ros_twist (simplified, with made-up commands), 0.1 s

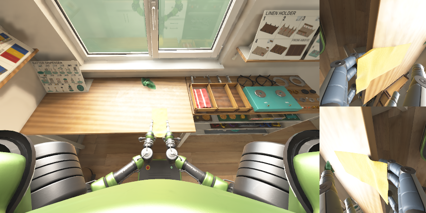R 372 -51 804, 58 12 -81, -82 7 -57, 102, tips 0 -97 132, 12 21 146, -12 21 146. L 374 52 806, 58 -13 -81, 82 7 57, 101, tips 0 97 133, 12 -21 147, -12 -21 146. Base. Head 0 58. Camera 100 0 1645, 53 0 -85, 0 -100 0

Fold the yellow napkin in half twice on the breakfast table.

right_twist: {linear: {x: 0.000, y: 0.000, z: 0.000}, angular: {x: 0.00, y: 0.00, z: 0.00}}
right_gripper: {position: 0.102}
right_thumb: {thumb_x: 0.000, thumb_y: 0.000, thumb_z: 0.000}
right_index: {index_x: 0.000, index_y: 0.000, index_z: 0.000}
right_middle: {middle_x: 0.000, middle_y: 0.000, middle_z: 0.000}
left_twist: {linear: {x: 0.000, y: 0.000, z: 0.000}, angular: {x: 0.00, y: 0.00, z: 0.00}}
left_gripper: {position: 0.089}
left_thumb: {thumb_x: 0.000, thumb_y: -0.152, thumb_z: 0.102}
left_index: {index_x: 0.000, index_y: 0.019, index_z: -0.001}
left_middle: {middle_x: 0.000, middle_y: 0.019, middle_z: -0.001}
cmd_vel: {linear: {x: 0.000, y: 0.000}, angular: {z: 0.00}}
head: {pan: 0.00, tilt: 0.00}
